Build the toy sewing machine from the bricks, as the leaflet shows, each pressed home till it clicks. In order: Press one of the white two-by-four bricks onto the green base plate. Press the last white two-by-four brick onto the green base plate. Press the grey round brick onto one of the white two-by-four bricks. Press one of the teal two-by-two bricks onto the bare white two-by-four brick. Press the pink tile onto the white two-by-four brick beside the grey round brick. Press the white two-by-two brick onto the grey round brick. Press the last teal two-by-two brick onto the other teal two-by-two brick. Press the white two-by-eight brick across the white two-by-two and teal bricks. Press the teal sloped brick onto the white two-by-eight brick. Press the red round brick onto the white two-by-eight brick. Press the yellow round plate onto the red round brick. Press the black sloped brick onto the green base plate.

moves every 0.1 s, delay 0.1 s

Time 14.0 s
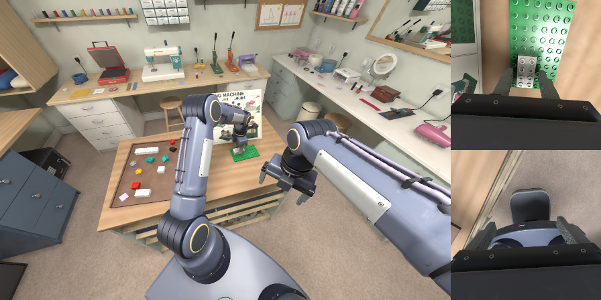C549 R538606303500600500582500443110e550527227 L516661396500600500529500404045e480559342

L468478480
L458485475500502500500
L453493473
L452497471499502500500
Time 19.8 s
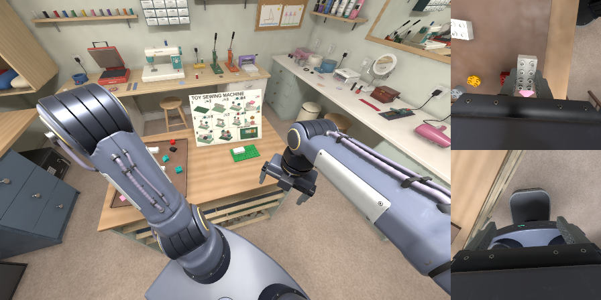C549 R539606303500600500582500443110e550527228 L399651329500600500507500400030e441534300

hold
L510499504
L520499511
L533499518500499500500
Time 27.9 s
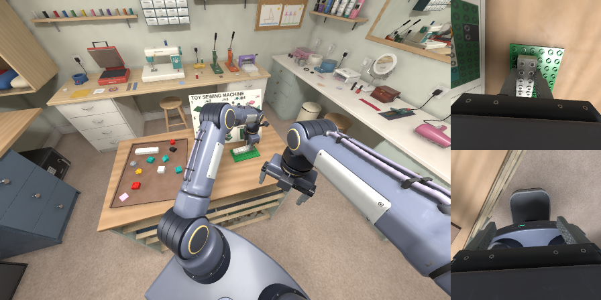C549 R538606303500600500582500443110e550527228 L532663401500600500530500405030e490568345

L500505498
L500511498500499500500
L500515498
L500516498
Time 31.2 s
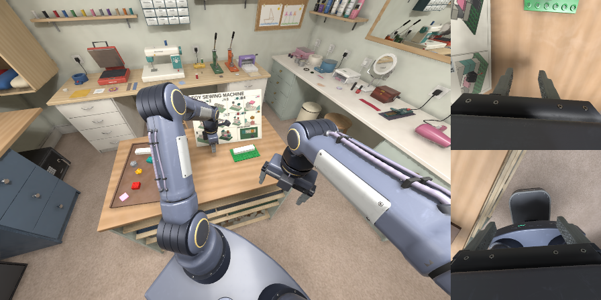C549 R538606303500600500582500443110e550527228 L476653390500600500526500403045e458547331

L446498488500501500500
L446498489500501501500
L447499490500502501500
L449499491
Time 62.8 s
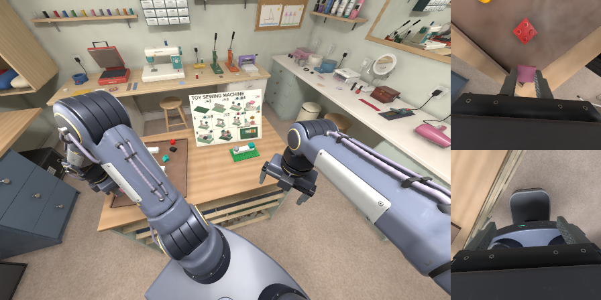C549 R539606303500600500582500443110e550527228 L378653325500600500578500437031e433541310

hold
hold
L509499503
L520499509500501500500
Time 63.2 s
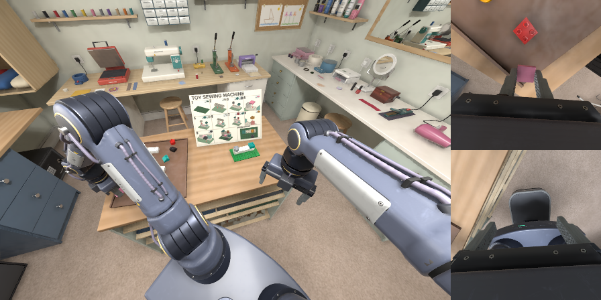C549 R539606303500600500582500443110e550527228 L378654325500600500578500437031e433541310

L532498516500503501500
L541498521500504500500
L546498524500505500500
L548498525500505500500
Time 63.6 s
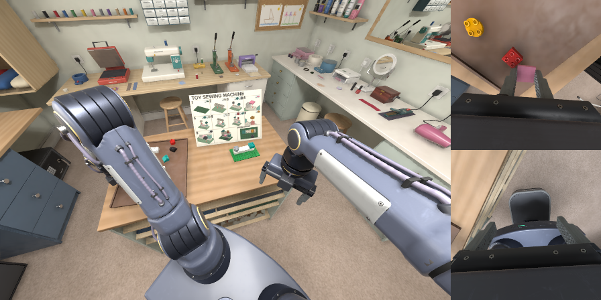C549 R539606303500600500582500443110e550527228 L393653333500600499575500434031e438537306

L549498523500505499500
L550498523500506499500
L549498523501506500500
L550498525501506500500
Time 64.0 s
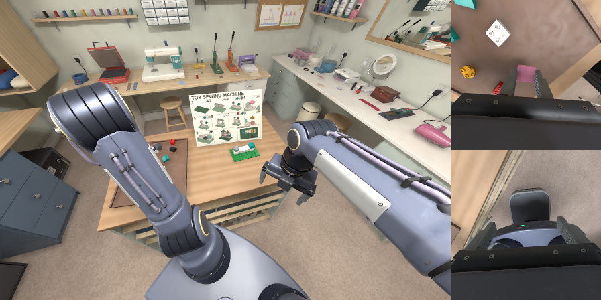C549 R539606303500600500582500443110e550527228 L414653343500600499569500427031e442534302

L549497525500506499500
L548496524500506499500
L548496523500506500500
L549497522500506500500
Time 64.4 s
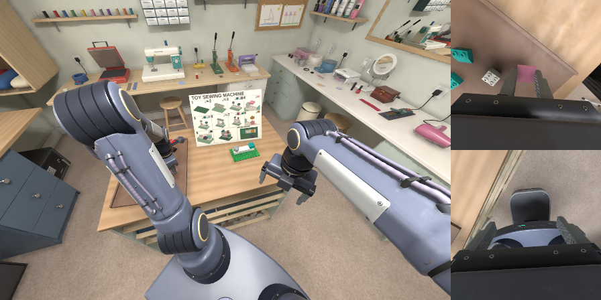C549 R538606303500600500582500443110e550527228 L435652354500600500562500421031e444534303

L549498523500506500500
L549498523501507499500
L548498523501507499500
L547498523500506500500
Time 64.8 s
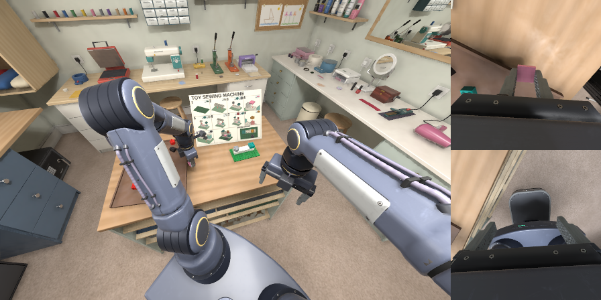C549 R538606303500600500582500443110e550527228 L456651365500600500554500416031e448536310

L547498523500506500500
L548498523500506500500
L547498522501506499500
L548497522501506499500
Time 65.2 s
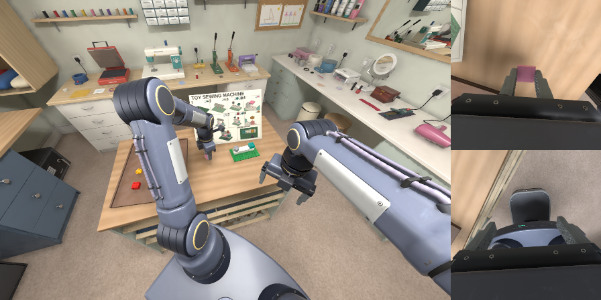C549 R538606303500600500582500443110e550527228 L477651375500600499546500411031e455539320

L548496523500506500500
L547496525500506500500
L546497524501505500500
L546498522501505500500
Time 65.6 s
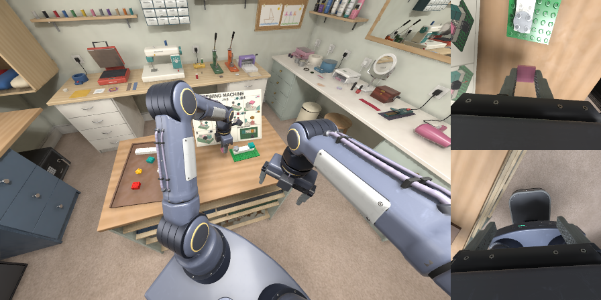C549 R538606303500600500582500443110e550527228 L497649386500600499538499408031e465545329

L542500520500505500500
L537502519500504499500
L528503514501502499500
L521503510501501500500
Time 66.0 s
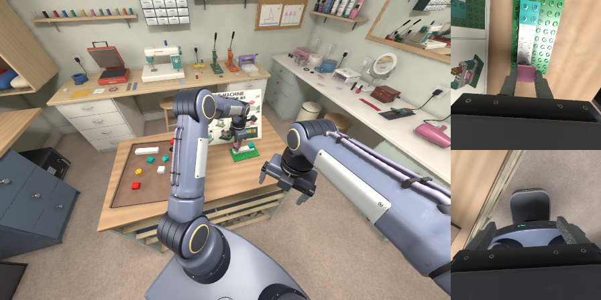C549 R538606303500600500582500443110e550527228 L514650395500600499532499405031e476552337

L514504506501501500500
L509505503
L505504501
L502503501
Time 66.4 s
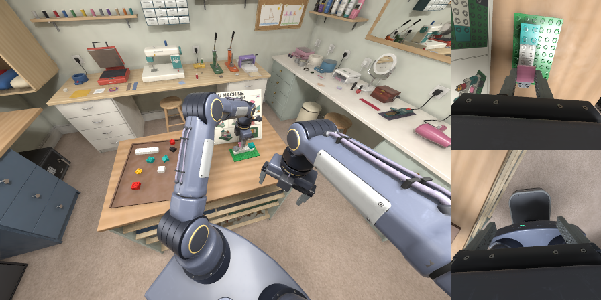C549 R538606303500600500582500443110e550527228 L520652398500600500531500405031e481557340

L501503500
L500503499
hold
hold
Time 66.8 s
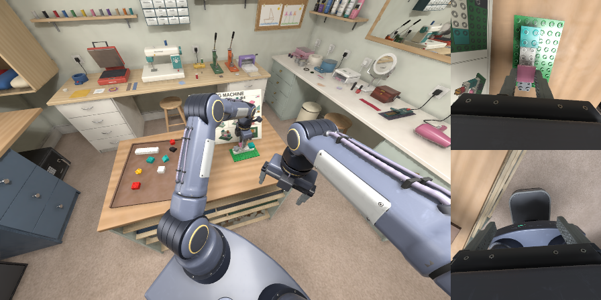C549 R538606303500600500582500443110e550527228 L520654398500600500531500405031e482558341

hold
hold
hold
L499499498
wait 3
L500505499
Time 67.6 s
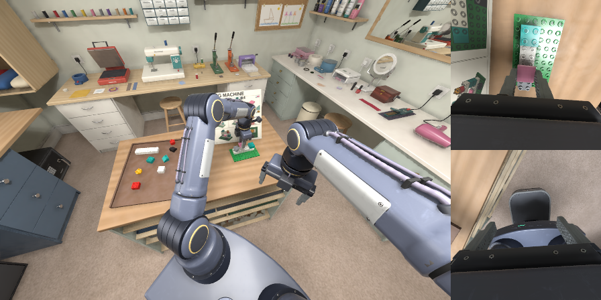C549 R538606303500600500582500443110e550527228 L520654398500600500531500405031e481558341

L500510498
L500511498
L500509499
L499507499
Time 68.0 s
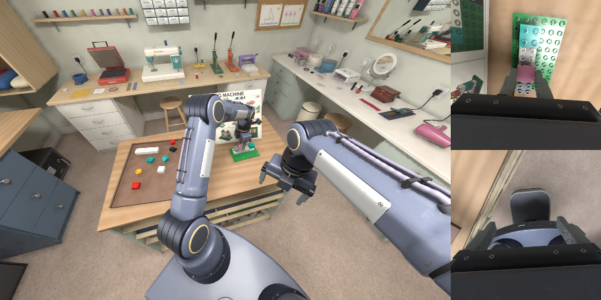C549 R538606303500600500582500443110e550527228 L520658398500600500531500405031e482559342

L499506498500501500500
L499504499500502500500
L500502500500502500500
L499500500500499500500
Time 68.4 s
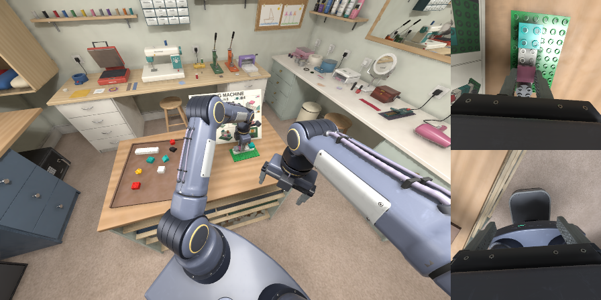C549 R538606303500600500582500443110e550527228 L520661398500600500530500405031e482560343

L499500498500496500500
L499500497500499500500
L500500497500503500500
L501500499500501500500
